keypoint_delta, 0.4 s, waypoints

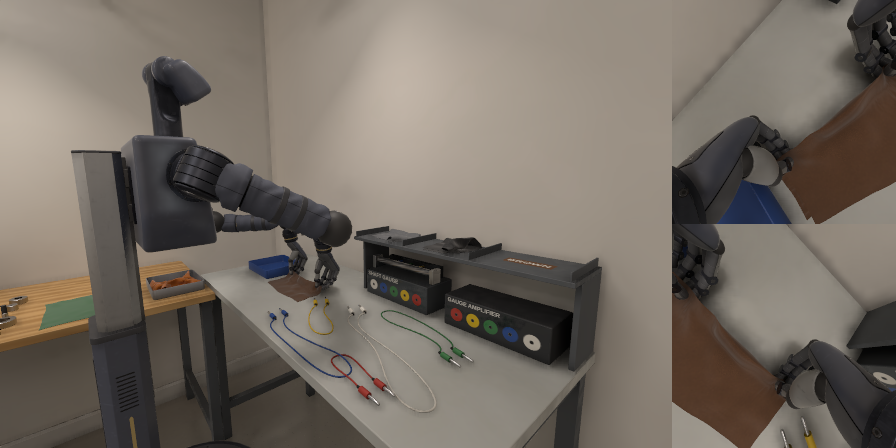R -77 404 1135, -37 88 -28, 59 46 66, 0, tips 16 43 123, 21 56 126, 4 52 125, -13 49 121, -27 51 109. L -195 405 1296, -37 88 -28, -80 -46 -39, 0, tips 16 -42 122, 20 -57 125, 4 -56 125, -13 -51 122, -28 -53 110. Base. Camera 432, 0 15 99, 100 2 0

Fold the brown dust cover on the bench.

R502500500t500500499i500499498m500505500r500508501l499506501 L500500500t499500500i500501499m500497500r500493500l500494500
